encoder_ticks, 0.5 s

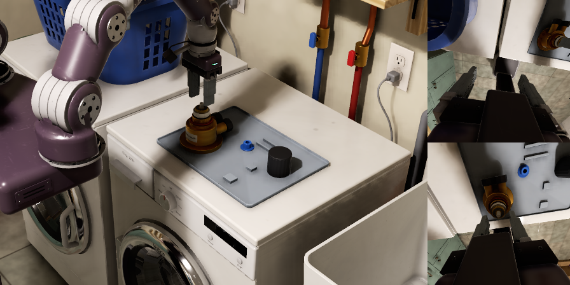R joints -17 37 18 81 0 44 16, 502 -57 145, 0 0 -100, 1 -100 0, 46. L joints -1 7 13 105 0 54 1, 409 184 292, 0 0 -100, 0 -100 0, 94. Torso joints 778. Base. Camera -492 -1236 1031, 55 62 -55, 76 -65 2
1857,2474,2249,2969,2044,2547,2234,46,2039,2130,2198,3247,2048,2666,2057,94,778,0,0,2048

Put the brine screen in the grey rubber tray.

1856,2503,2261,2959,2045,2516,2235,46,2039,2129,2198,3247,2048,2666,2057,94,778,0,0,2048
